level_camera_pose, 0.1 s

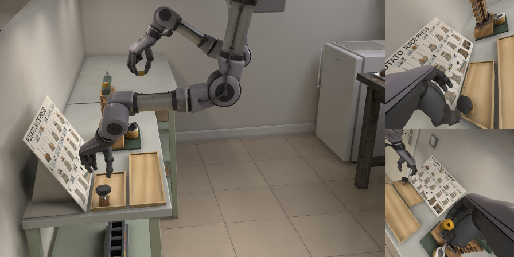R -204 428 1656, 0 100 0, -90 0 -44, 20, tips 15 32 123, 22 68 125, 5 66 125, -12 43 56, -28 40 50. L -298 631 1222, 0 100 0, 80 0 -60, 54, tips 15 -12 124, 24 -81 125, 5 -81 125, -11 -40 66, -27 -38 59. Base. Camera 757, -1 37 93, 100 2 0
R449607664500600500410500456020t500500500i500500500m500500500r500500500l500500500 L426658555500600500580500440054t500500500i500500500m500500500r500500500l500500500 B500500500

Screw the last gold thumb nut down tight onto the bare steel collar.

R449607664500600500410500456005t504526489i499484495m500487495 L425658555500600500580500440054m500501500r500499499l500500499
